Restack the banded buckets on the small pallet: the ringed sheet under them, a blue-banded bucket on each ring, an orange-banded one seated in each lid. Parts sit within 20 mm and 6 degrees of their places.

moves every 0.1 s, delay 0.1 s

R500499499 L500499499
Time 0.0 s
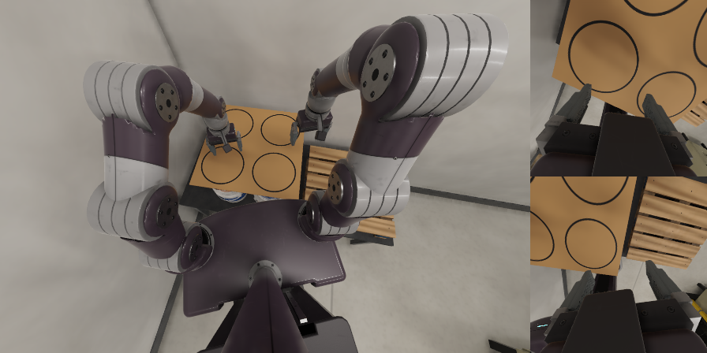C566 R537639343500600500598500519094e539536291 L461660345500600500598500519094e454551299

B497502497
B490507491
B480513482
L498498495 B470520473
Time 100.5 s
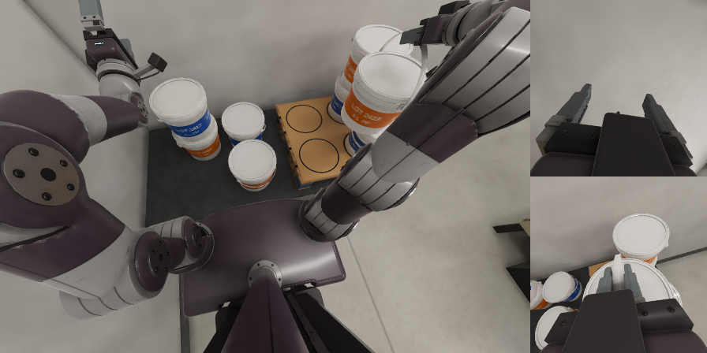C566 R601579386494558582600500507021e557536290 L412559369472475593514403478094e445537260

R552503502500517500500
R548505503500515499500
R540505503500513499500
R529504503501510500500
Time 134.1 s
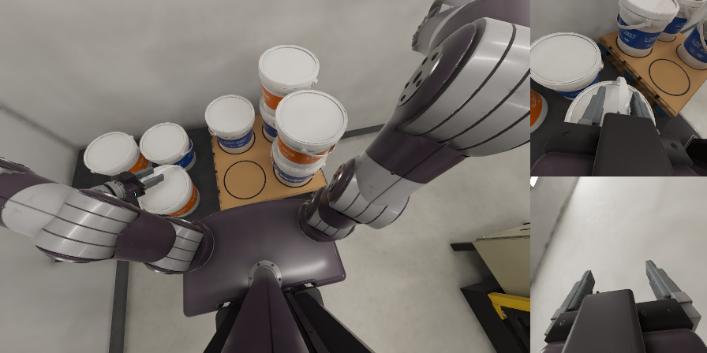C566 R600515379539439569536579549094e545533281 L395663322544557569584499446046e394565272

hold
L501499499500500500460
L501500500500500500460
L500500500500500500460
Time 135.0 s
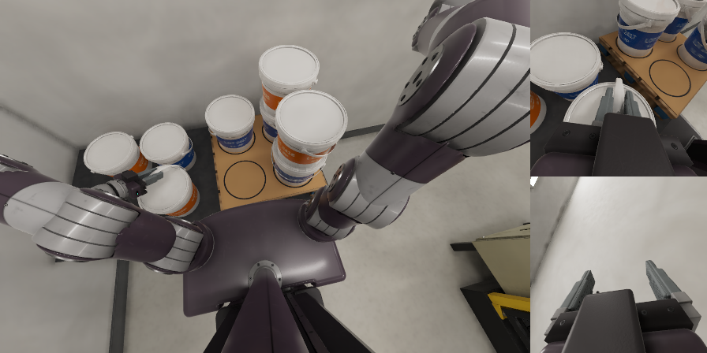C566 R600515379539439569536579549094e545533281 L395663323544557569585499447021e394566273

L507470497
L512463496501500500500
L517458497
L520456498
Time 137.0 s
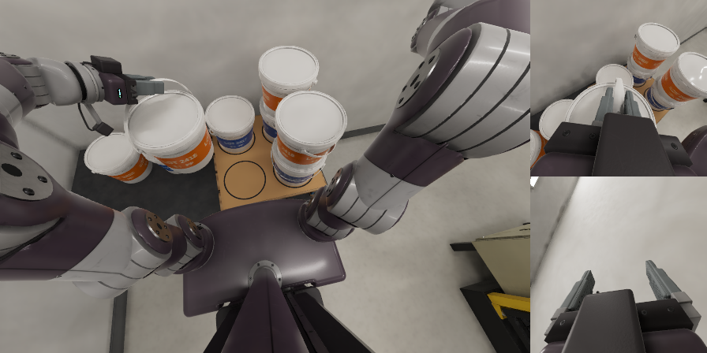C566 R600516379539439569536579549094e545534281 L432583349544558569585500447021e446532255

L520480542
L521485544
L521489543
L522492543
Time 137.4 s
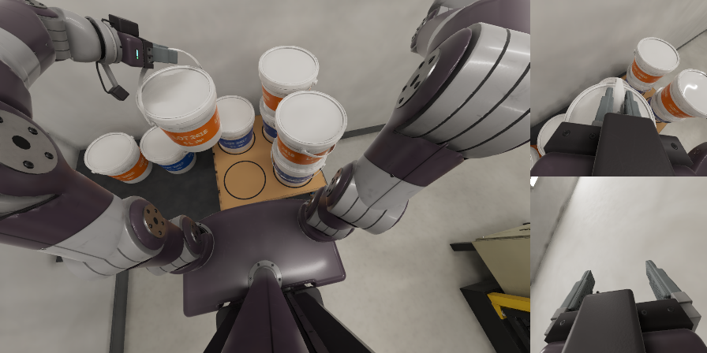C566 R600516379539439569536579549094e545534281 L441576367544558569585500447021e443533263

L523497541
L525501541
L526504539
L528507537
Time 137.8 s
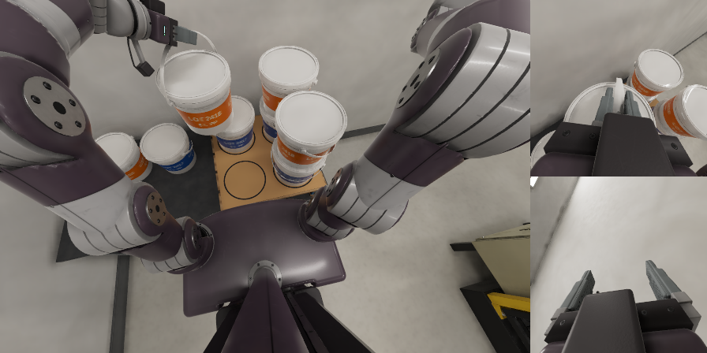C566 R600516379539439569536579549094e545534280 L451576385544558569585500447021e441535276

L527510532
L525512527
L520512519
L515510512
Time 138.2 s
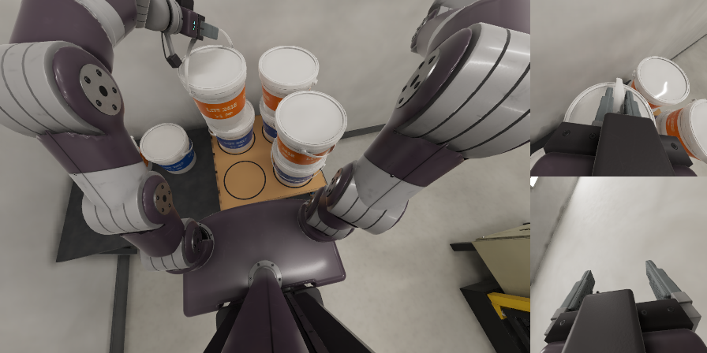C566 R600516379539439569536579549094e544534280 L462581398544557569585500447021e443540288

L508506505
hold
hold
hold
L500498499
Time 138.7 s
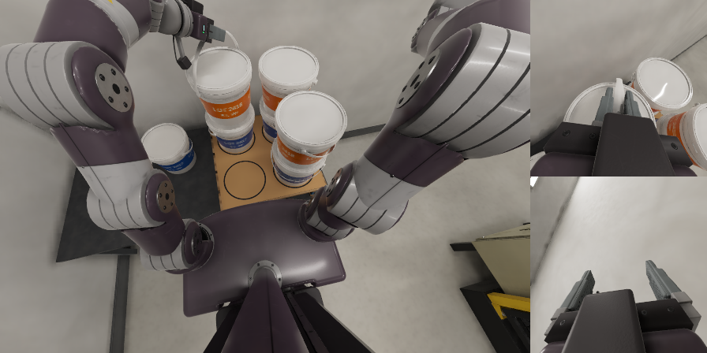C566 R600516379539439569536579549094e544534280 L465584401544557570585500447021e444542292

L500499499
L499504499
L498509499
L498511499
L499510499
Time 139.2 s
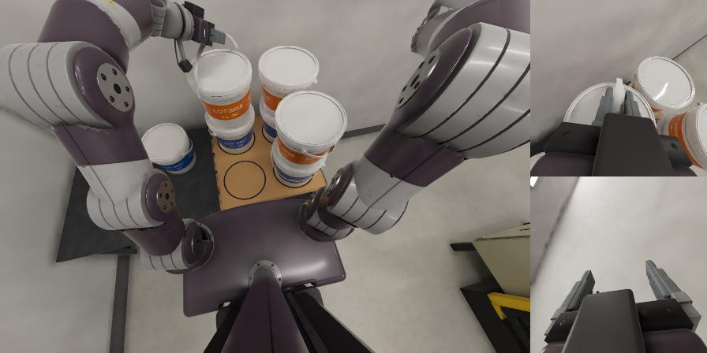C566 R600516379539439569536579549094e544534280 L465587401544557570585500447021e444542292

L500507499
L500506499
L500506499
L499506498
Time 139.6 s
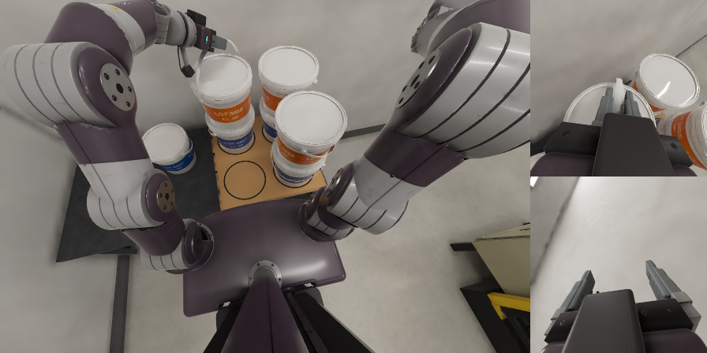C566 R600516379539439569536579549094e544534280 L465590401544557570585500447021e444543293

L499503498
hold
hold
hold
L499502499500500500525
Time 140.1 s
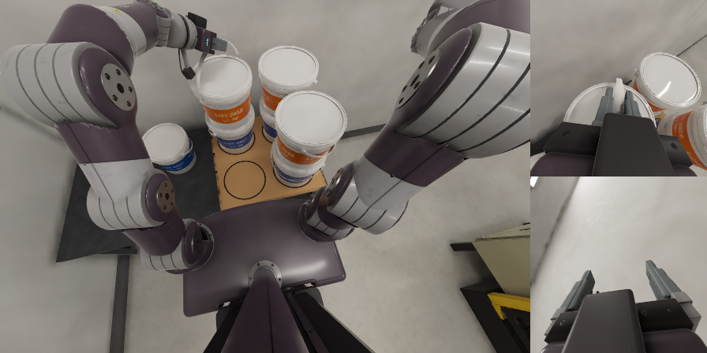C566 R600516379539439569536579549094e544534280 L465591401544557570585500447021e444543294

hold
hold
L500498498
L496498501
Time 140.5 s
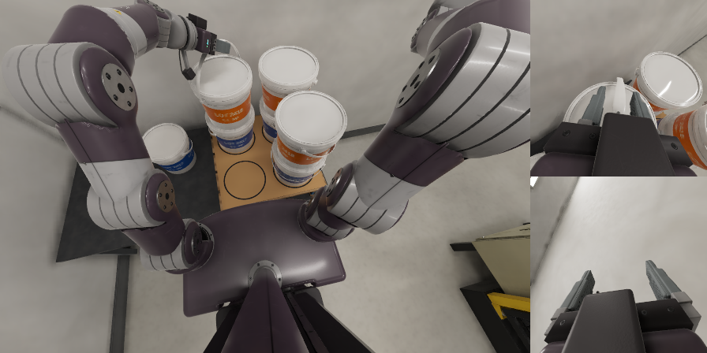C566 R600516379539439569536579549094e544534280 L465592401544557570585500447046e444543294

L487497506
L479497511
L474496514
L476489514500500500500
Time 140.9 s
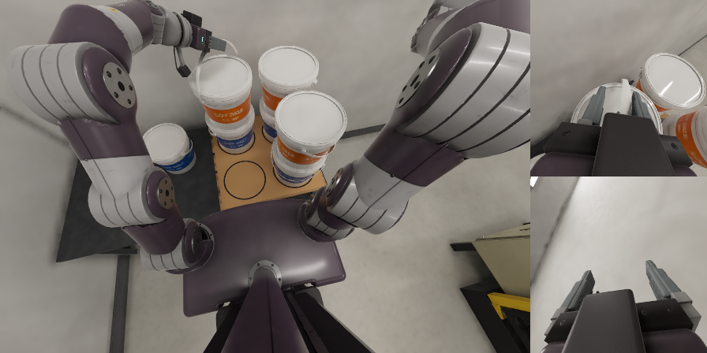C566 R600516379539439569536579549094e544534280 L460591404544557569585500447046e442545297

L482479510
L488474506
L493473503
L497479502
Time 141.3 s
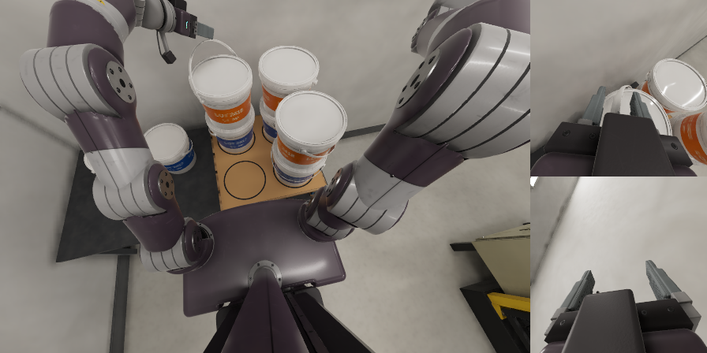C566 R600516379539439569536579549094e545534280 L452584409544558569585500447046e439548301

L499490501
hold
hold
hold
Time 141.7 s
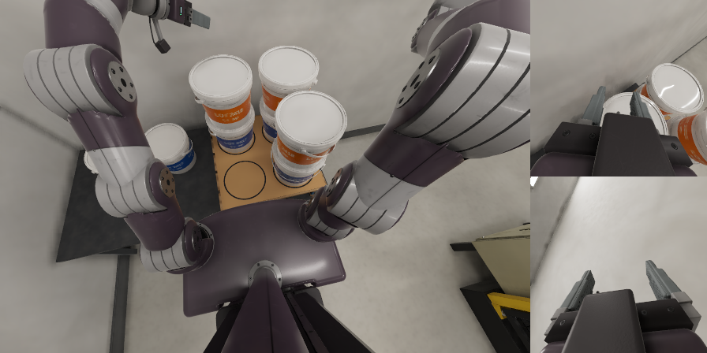C566 R600516379539439569536579549094e544534280 L451579410544557569585500447046e438548302

hold
L499499498
L499498498
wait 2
L500499498
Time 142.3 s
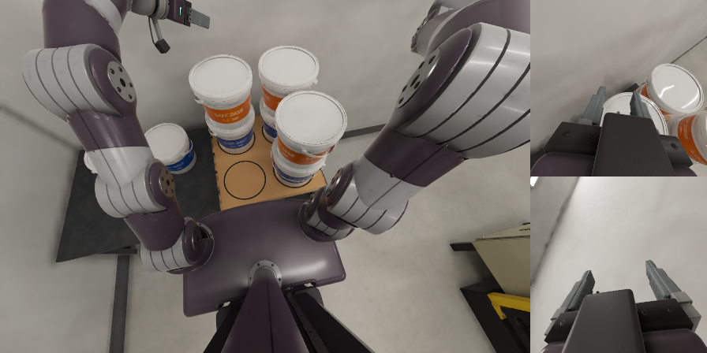C566 R600516379539439569536579549094e544534280 L451579410544557569585500447046e438548302

hold
L498500497
L489506492502503502500
L478512485505507505503
L469516479507509506500
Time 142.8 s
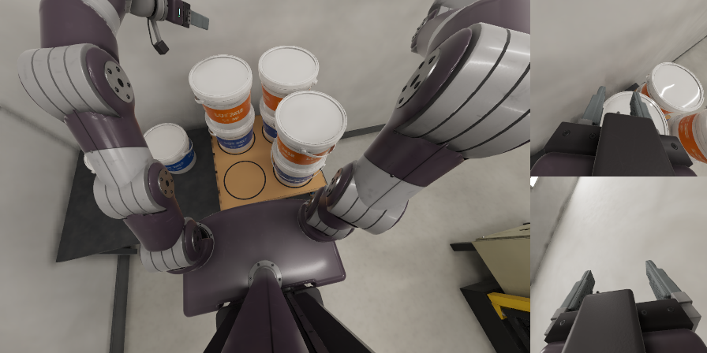C566 R600516379539439569536579549094e544534280 L449580408544557569584502445046e437547300

L463519475509510506509
L461521475510509505500
L461524475511507505508
L462526477512505504500
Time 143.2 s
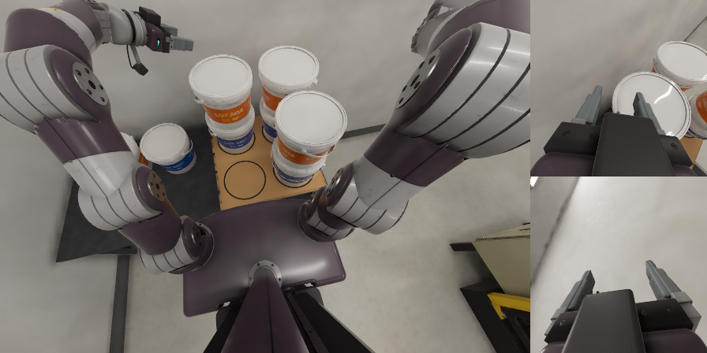C566 R600516379539439569536579549094e545534280 L435588399549552570575516436058e431546295

L462529478513503503510
L465532479514501503500
L469535480515498503511
L478538482515495505500
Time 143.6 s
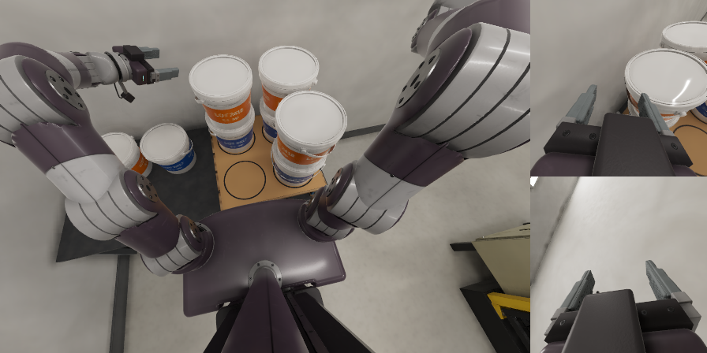C566 R600516379539439569536579549094e545534280 L419601390550540577571532437076e423548292

L488542484514493507507
Re500501500 L498545486512492510500e492512508
L505549487510491512500
L510551489508491514500
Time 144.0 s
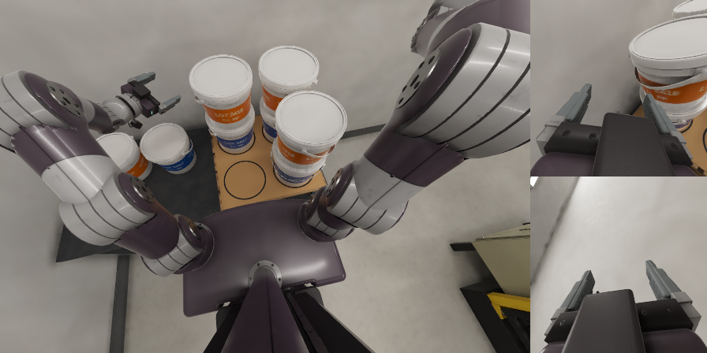C566 R600516379539439569536579549094e545534281 L413618383540527588572550452094e418553294

L512551492505491515500
L511548494503491516500
L508546496503491516500
L505543498503492516500
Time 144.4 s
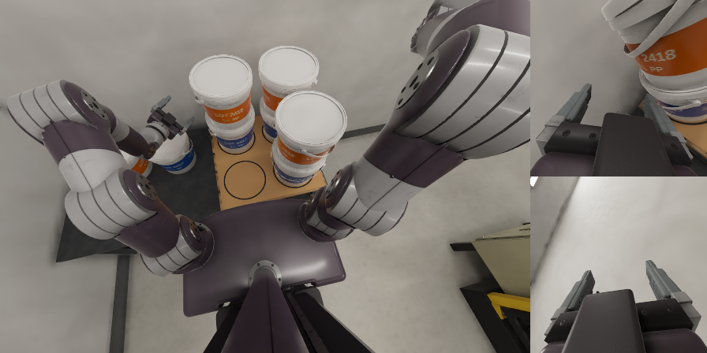C566 R600516379539439569536579549094e545534280 L417640380522525594565568466094e418562301

L502541499503492517500
Re500501500 L499539499502491517500e507534524
L497537499502491516500
L495535498503492516500
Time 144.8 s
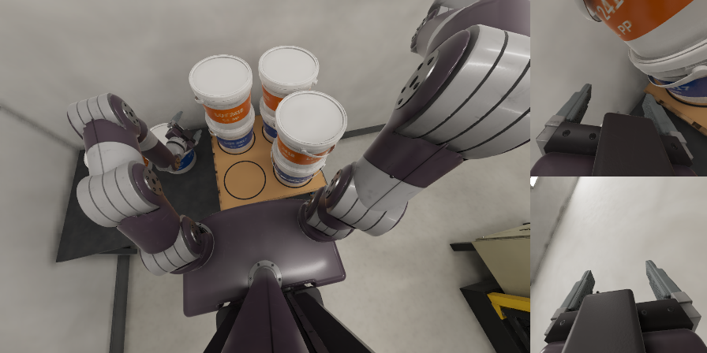C566 R600516379539439569536579549094e545534280 L418658379505525597550583476094e421576311

L495533497503492517500
L495531494503492517500
L495529492503492516500
L495528490502492516500
